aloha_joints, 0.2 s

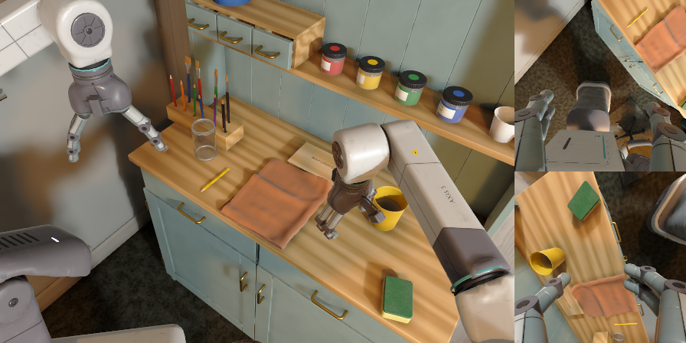R joints 56 126 -26 114 -66 88 68, 406 -503 1052, 14 -13 -98, -44 88 -18, 75, tips 0 -51 145, 12 40 143, -12 40 143. L joints 158 3 -108 60 -39 106 -34, 485 -71 1231, 0 0 -100, 0 -100 0, 126, tips 0 75 145, 12 -74 147, -12 -74 147. Torso joints 134. Camera -78 -240 1727, 68 -11 -72, -14 -99 2
[2.762, 0.058, -1.878, 1.047, -0.674, 1.844, -0.599, 1.00, 0.000, 0.075, 0.145, 0.012, -0.074, 0.147, -0.012, -0.074, 0.147, 0.979, 2.196, -0.457, 1.985, -1.148, 1.534, 1.187, 0.59, 0.000, -0.051, 0.145, 0.012, 0.040, 0.143, -0.012, 0.040, 0.143, 0.134]

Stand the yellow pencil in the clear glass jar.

[2.762, 0.058, -1.878, 1.047, -0.674, 1.844, -0.599, 1.00, 0.000, 0.075, 0.145, 0.012, -0.074, 0.147, -0.012, -0.074, 0.147, 1.041, 2.177, -0.550, 2.051, -1.228, 1.446, 1.072, 0.45, 0.000, -0.042, 0.142, 0.012, 0.029, 0.130, -0.012, 0.029, 0.130, 0.134]
